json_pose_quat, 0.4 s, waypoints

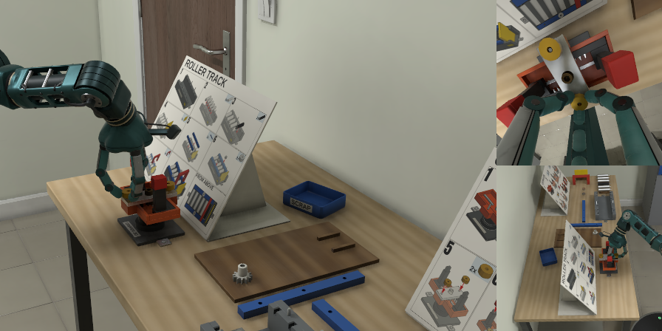R 232 -363 93, 0 0 -100, -98 -18 0, 20, tips 0 -17 152, 16 9 153, -16 9 152. Base. Camera -606 -1254 646, 75 54 -38, 59 -81 1
{"arm": {"position": [0.232, -0.363, 0.093], "rotation": [0.002, -0.769, 0.639, 0.001], "gripper": 0.020, "thumb": [0.000, -0.017, 0.152], "index": [0.016, 0.009, 0.153], "middle": [-0.016, 0.009, 0.152]}, "base": [0.000, 0.000, 0.000]}

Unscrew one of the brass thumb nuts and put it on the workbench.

{"arm": {"position": [0.231, -0.362, 0.094], "rotation": [0.002, -0.727, 0.686, 0.001], "gripper": 0.025, "thumb": [0.000, -0.020, 0.153], "index": [0.019, 0.011, 0.153], "middle": [-0.019, 0.011, 0.152]}}
